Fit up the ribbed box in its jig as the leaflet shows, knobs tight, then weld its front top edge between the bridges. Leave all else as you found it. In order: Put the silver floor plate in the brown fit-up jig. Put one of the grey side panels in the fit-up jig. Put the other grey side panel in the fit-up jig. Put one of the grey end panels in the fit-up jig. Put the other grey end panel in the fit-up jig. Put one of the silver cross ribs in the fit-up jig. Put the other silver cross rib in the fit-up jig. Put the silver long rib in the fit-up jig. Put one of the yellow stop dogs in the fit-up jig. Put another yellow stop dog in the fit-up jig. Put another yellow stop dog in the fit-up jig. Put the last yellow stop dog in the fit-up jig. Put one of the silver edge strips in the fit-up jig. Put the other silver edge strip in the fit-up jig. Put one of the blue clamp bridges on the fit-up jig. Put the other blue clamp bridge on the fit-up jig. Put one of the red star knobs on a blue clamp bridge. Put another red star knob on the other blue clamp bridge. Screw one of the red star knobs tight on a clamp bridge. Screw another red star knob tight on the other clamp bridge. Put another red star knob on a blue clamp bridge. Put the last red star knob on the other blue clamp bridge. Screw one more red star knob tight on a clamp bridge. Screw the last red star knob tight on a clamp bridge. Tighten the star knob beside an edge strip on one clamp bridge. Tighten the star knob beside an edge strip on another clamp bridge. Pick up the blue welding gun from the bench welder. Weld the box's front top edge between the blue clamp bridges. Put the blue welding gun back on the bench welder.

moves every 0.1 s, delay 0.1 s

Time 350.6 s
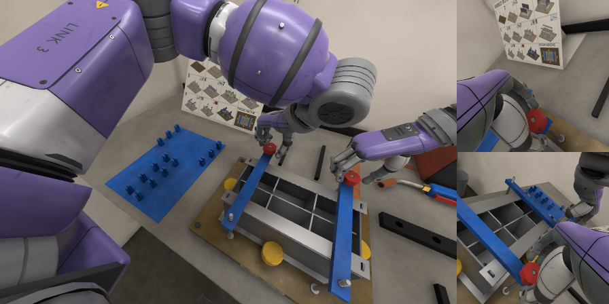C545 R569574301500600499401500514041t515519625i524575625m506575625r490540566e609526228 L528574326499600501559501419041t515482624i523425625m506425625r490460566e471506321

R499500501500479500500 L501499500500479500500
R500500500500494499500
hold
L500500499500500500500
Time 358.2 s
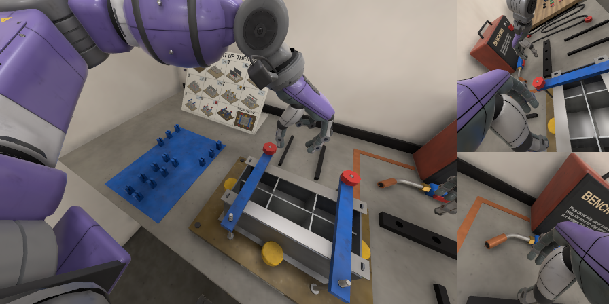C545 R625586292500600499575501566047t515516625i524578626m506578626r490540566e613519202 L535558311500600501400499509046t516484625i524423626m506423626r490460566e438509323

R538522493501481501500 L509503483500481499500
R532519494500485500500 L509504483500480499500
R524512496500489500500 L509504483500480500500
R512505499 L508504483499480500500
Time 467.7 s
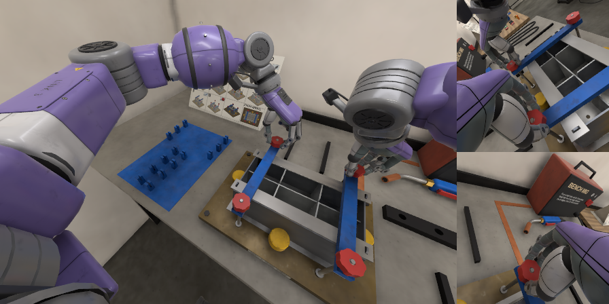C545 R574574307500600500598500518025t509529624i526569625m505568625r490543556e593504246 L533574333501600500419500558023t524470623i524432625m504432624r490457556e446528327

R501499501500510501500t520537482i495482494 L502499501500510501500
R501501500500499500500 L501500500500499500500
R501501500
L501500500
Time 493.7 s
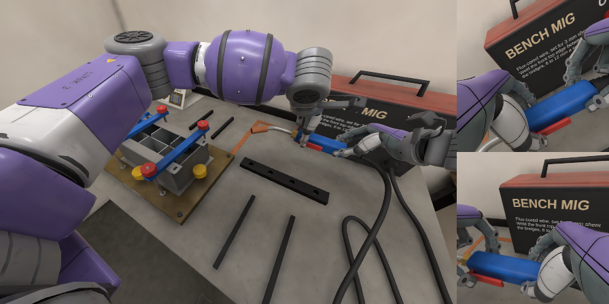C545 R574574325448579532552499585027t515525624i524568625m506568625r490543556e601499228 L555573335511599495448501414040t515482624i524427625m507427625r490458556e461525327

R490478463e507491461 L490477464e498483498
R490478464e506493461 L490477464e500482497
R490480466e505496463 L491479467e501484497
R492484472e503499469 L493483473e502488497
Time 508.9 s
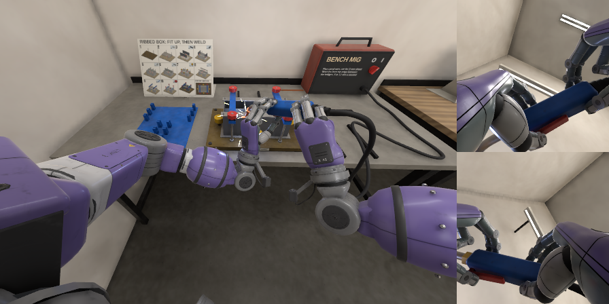C545 R543549331517488598445417500028t516524624i524567625m505567625r490543556e600536244 L531558346569453555555583501037t515479624i523427625m506427625r490457556e447570317

R502499499 L503499500
R502499499 L503499500
R502499499
R501499499 L502500500
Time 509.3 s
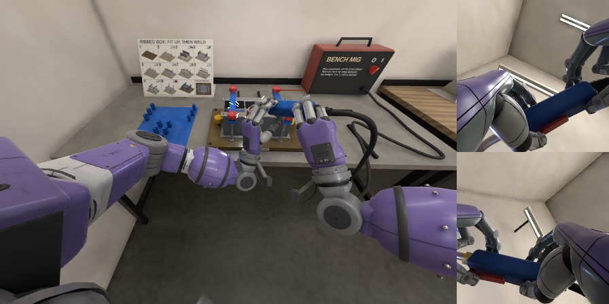C545 R544550330517488598445417500028t516524624i524567625m505567625r490543556e600536244 L532558346569453555555583501037t515479624i523427625m506427625r490457556e447570317

R501499499 L503500500
R502499499 L503499500
R502499499 L503499500
R502499499t503538484i497482494m501485494
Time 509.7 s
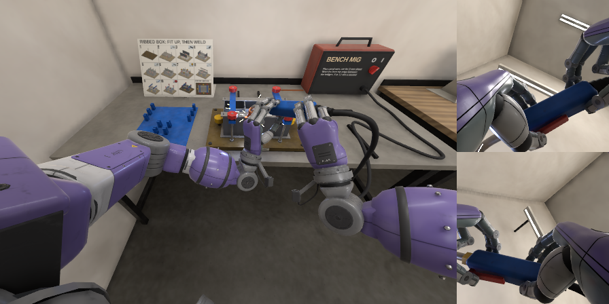C545 R545550330517488598445417500028t516524624i524567625m505567625r490543556e600536243 L533558346569453555555583501037t515479624i523427625m506427625r490457556e448570317

L502499500
R501499499 L502499500
R502499498 L503499500
R502499498 L503499500
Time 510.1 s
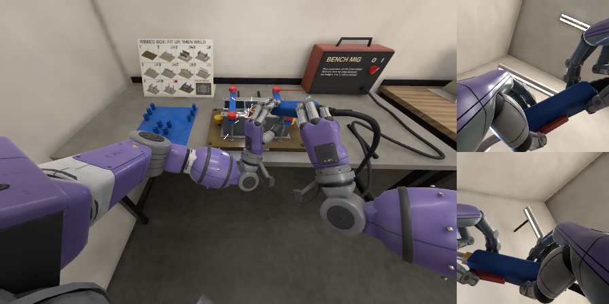C545 R546550330517488598445417500028t516524624i523567625m507567625r490543556e601536243 L534558346569453555555583501037t515479624i523427625m506427625r490457556e449570317

R502499499 L502499500
L501499500
hold
hold
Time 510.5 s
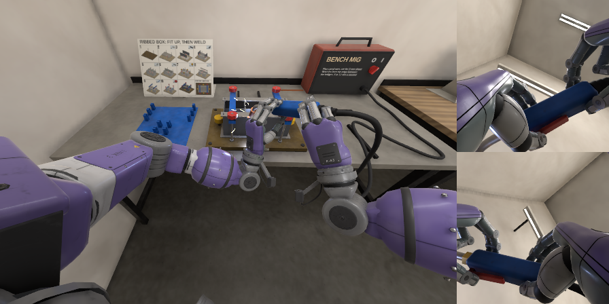C545 R546550330517488598445417499028t516524624i523567625m507567625r490543556e601536242 L535558346569453555555583501037t515479624i523428625m506427625r490457556e450571317

R500499499 L501500500
R501499499 L502500500
R502499499 L503499500
R502499499 L503499500
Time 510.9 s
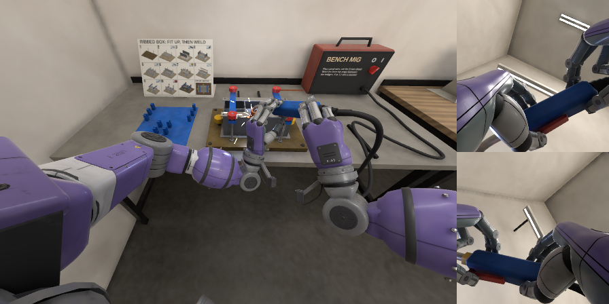C545 R547550330517488598445417500028t516524624i523567625m507567625r490543556e601536242 L535559346569453555556583501037t515479624i523427625m506427625r490457556e450571317

R502500499 L503499500
R502500499
R502499498 L503499499
R502499498 L503499499
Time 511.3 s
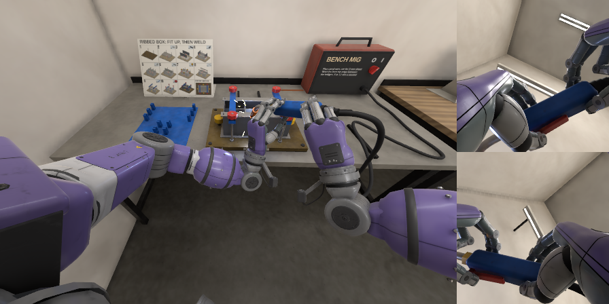C545 R548550330517488598445417500028t516524624i523567625m507567625r490543556e602536241 L536559346569453555555583501037t515479624i523428625m506427625r490457556e451571317

Re502506496 L503499500
R501500499
R502500499 L502500500
R502499499 L502499500
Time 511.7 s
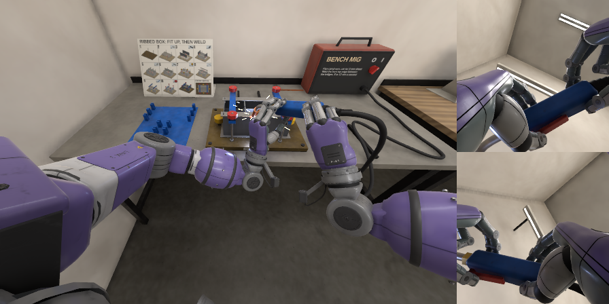C545 R549550330517488598445417499028t516524624i523567625m507567625r490543556e602537240 L537558346569453555555583501037t515479624i523427625m506427625r490457556e452571316

R502499499 L503499500
R502499499 L503499500
R502499499
R502500499 L502500500
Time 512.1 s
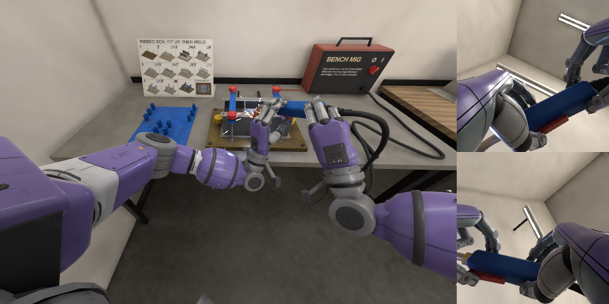C545 R550550330517488598445417499028t516524624i523567625m507567625r490543556e603537239 L538558346569453555556583501037t515479624i523427625m506427625r490457556e453571316

L503500500
R502500499 L503499500
R502499499 L503499500
R502499499
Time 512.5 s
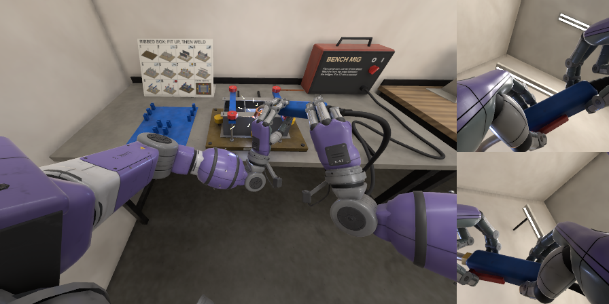C545 R551550330517488598445417500028t516524624i523567625m507567625r490543556e603537239 L539559346569453555555583501037t515479624i523427625m506427625r490457556e453572316

R502499499 L502499500
L502499500
hold
hold
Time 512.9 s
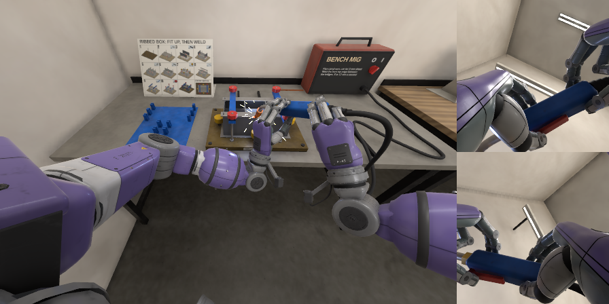C545 R551550330517488598445417500028t516524624i523567625m507567625r490543556e604537238 L540559346569453555555583501037t515479624i523427625m506427625r490457556e454572316

hold
R501499499 L501499500
R502499499 L502499500
R502499499 L503499500
R502499499 L503498501
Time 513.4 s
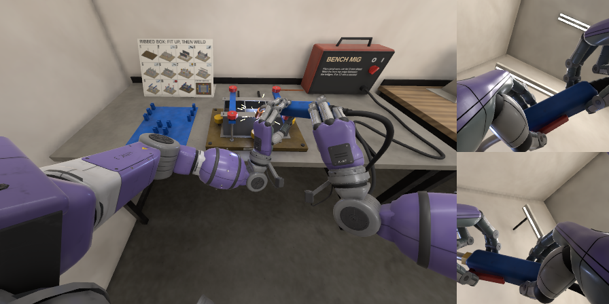C545 R552550330517488598445417500028t516524624i523567625m507567625r490543556e604536238 L540558346569453555555583501037t515479624i523427625m506427625r490457556e455572316

R502499499i499483495 L503498501
R502499499 L502499500
R502499499 L502499500
R502499499 L502499500
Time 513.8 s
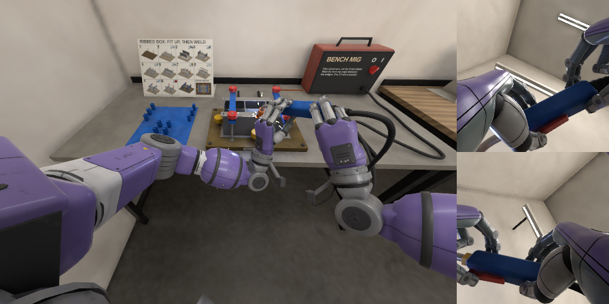C545 R553549330517488598445416499028t516524624i525567625m507567625r490543556e604536237 L541558346569453555555583501037t515479624i523427625m506427625r490457556e455572316

R502499499 L503499500
R502500499 Lt503462486m500519493
R502500499 L502499500
L502499500
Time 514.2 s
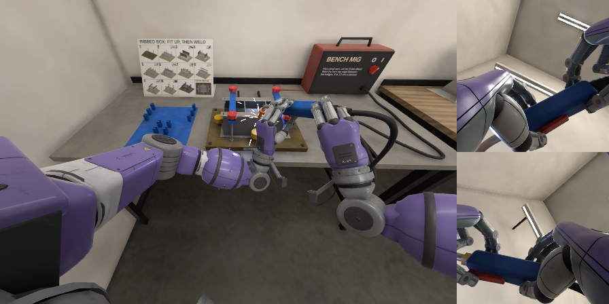C545 R554549330517488598445416499028t516524624i525567625m507567625r490543556e604536237 L542558346569453555556583501037t515479624i523428625m506427625r490457556e456572316

R502499499 L503499500
R502499499 L503499500
R502499499 L503499500
L502499500
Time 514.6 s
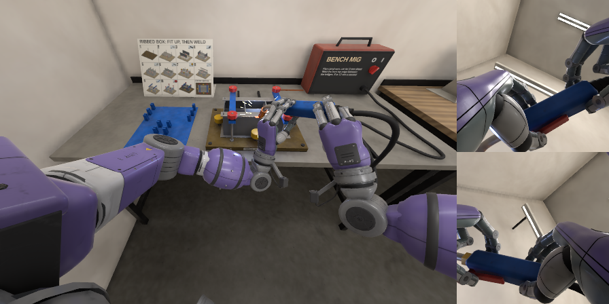C545 R555549330517488598445416499028t516524624i525567625m507567625r490543556e605536236 L543558346569453555556583501037t515479624i523427625m507427625r490457556e457572316

R502499499 L502499500
L502499500
R502500499 L503499500
R502500499
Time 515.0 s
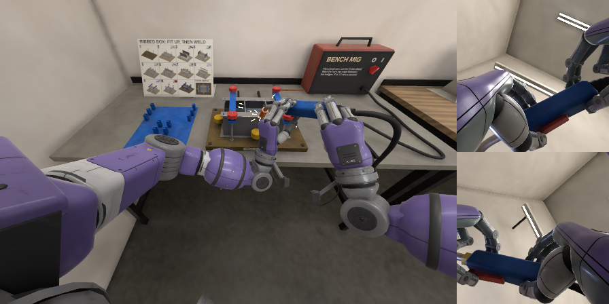C545 R555549330517488598445416499028t516524624i525567625m507567625r490543556e605536236 L544558346569453555556583501037t515479624i523427625m507427625r490457556e458572316

L502499500
hold
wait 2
R500499499 L501499500
R501499499 L502500500e503497501
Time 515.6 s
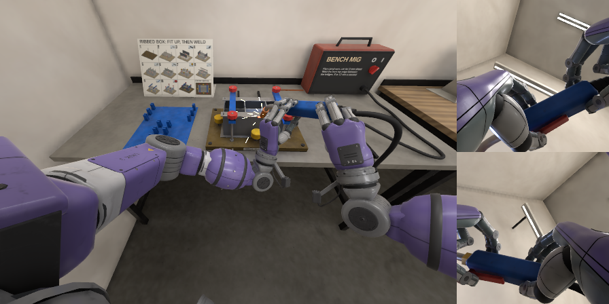C545 R556549330517488598445416499028t516524624i525567625m507567625r490543556e605536235 L544558346569453555556583501037t515479624i523428625m507427625r490457556e459572316

R502499499 L503500499
R502500499
R502500499 L503500500
R502500499 L503499500
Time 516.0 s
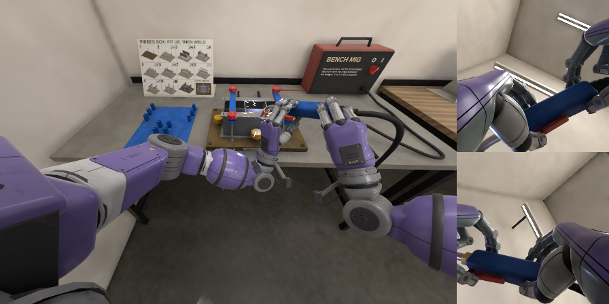C545 R557550330517488598445416499028t516524624i525567625m507567625r490543556e605536235 L545559346569453555556583501037t515479624i523428625m507427625r490457556e460572316

R502499499 L503499500
R501499499 L502499500
R501499499 L502499500
R502500499 L503499500
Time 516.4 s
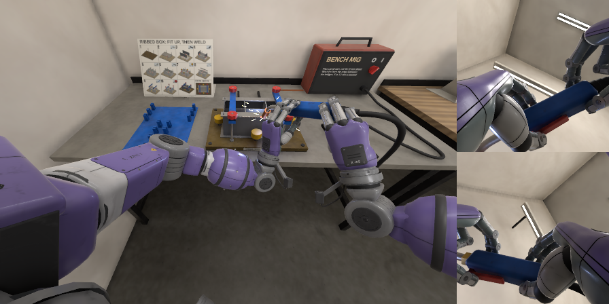C545 R558550329517488598445416499028t516524624i525567625m507567625r490543556e606536235 L546559346569453555556583501037t515479624i523427625m507427625r490457556e461572316

R502500499 L503499500
R502500499 L503499500
R502499499 L502499499
R502499499 L502499499
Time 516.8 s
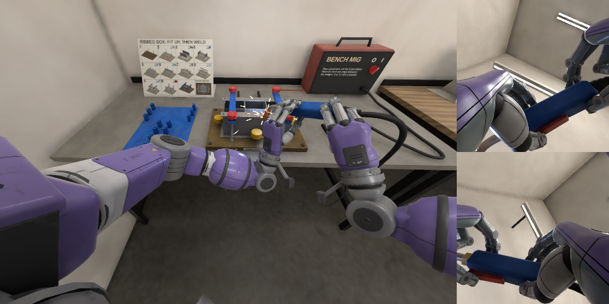C545 R559550329517488598445416499028t516524624i525567625m507567625r490543556e606536234 L547559346569453555556583501037t515479624i523428625m507427625r490457556e461572315

R502499499t504539484m498485494 L503500500
R502500499 L503500500
L503499500
R502499499 L502499500
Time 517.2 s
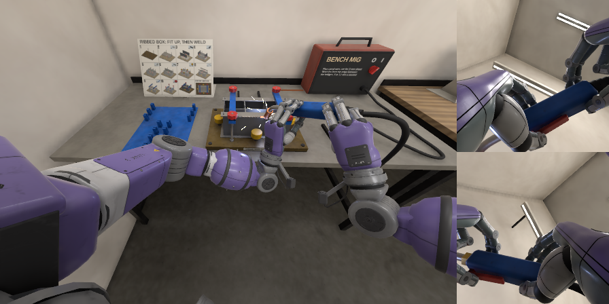C545 R560550329517488598445417499028t516524624i525567625m506567625r490543556e606536233 L548559345569453555556583501037t515479624i523427625m507427625r490457556e462572315

R502499499 L503499500
R502499499
R502499499 L503499500
hold
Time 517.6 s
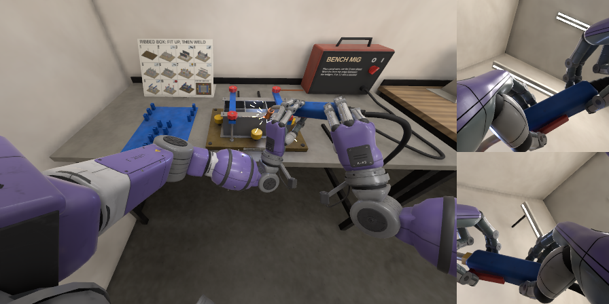C545 R561550329517488598445417500028t516524624i525567625m506567625r490543556e607536233 L549559345569453555556583501037t515479624i523427625m507427625r490457556e463573315

L502499500
R500500499
hold
hold
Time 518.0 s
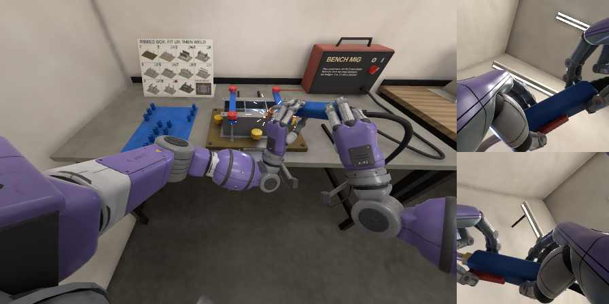C545 R561550329517488598445417499028t516524624i525567625m506567625r490543556e607536233 L550559345569453555556583501037t515479624i523427625m507427625r490457556e464573315

hold
R500499500
R501499500 L502500500
L503500500
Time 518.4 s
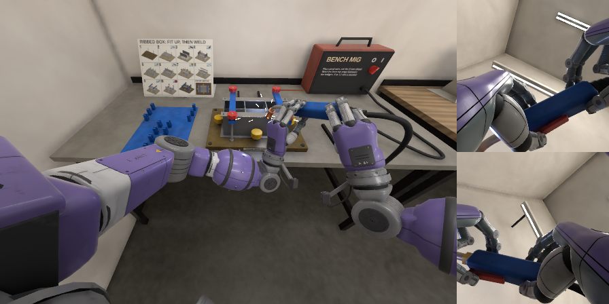C545 R561550329517488598445417499028t516524624i525567625m506567625r490543556e607536233 L550559345569453555556583501037t515479624i523428625m507427625r490457556e464573315

R501499499 L503499500
R501499499 L502499500
R502499499 L503499500
hold
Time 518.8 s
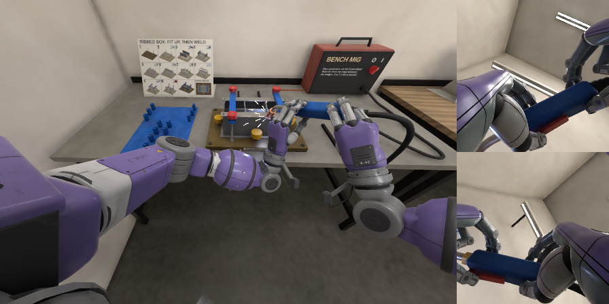C545 R562550329517488598445417499028t516524624i525567625m506567625r490543556e607536232 L551559345569453555556583500037t515479624i523427625m507427625r490457556e465573315

R502499499 L503499500
L503499500
R502499499
R502500499 L502500500
